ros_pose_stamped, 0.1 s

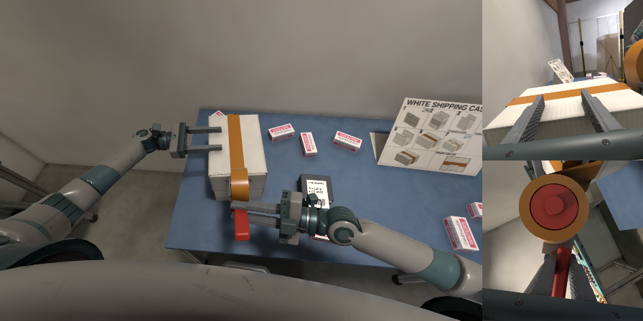R 307 49 1072, 7 98 -19, -58 -11 -81, 22. L 583 157 1011, 21 -98 -2, -98 -21 0, 70. Base. Head 8 58. Camera 120 9 1625, 53 7 -85, 14 -99 0
right_pose: {position: {x: 0.3072, y: 0.0493, z: 1.0717}, orientation: {x: -0.727, y: 0.257, z: 0.166, w: 0.615}}
right_gripper: {position: 0.0221}
left_pose: {position: {x: 0.5831, y: 0.1567, z: 1.0108}, orientation: {x: 0.555, y: -0.450, z: 0.544, w: 0.440}}
left_gripper: {position: 0.0703}
base: {forward: 0.0000, left: 0.0000, turn_left: 0.000}
head: {pan: 0.139, tilt: 1.011}

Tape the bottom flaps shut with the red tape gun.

right_pose: {position: {x: 0.3314, y: 0.0546, z: 1.0910}, orientation: {x: -0.719, y: 0.300, z: 0.213, w: 0.589}}
right_gripper: {position: 0.0143}
left_pose: {position: {x: 0.5824, y: 0.1567, z: 1.0040}, orientation: {x: 0.556, y: -0.451, z: 0.542, w: 0.440}}
